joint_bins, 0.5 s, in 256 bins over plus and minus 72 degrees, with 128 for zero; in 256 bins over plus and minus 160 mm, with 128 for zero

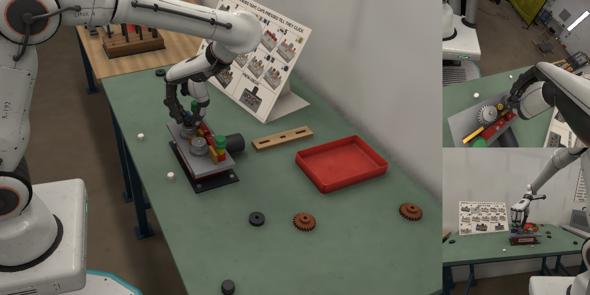R joints -14 17 95 -4 109 -163, 472 205 127, 0 0 -100, -71 70 0, 20, tips 21 45 176, 33 87 177, 9 87 177, -14 57 93, -30 56 84. Torso joints 392. Base. Camera 358 -676 755, 17 75 -64, 98 -22 0

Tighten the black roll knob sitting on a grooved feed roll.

134 116 144 151 101 164 5 128 131 127 127 126 127 128 126 127 128 129 123 128 129 124 128 128 128 128
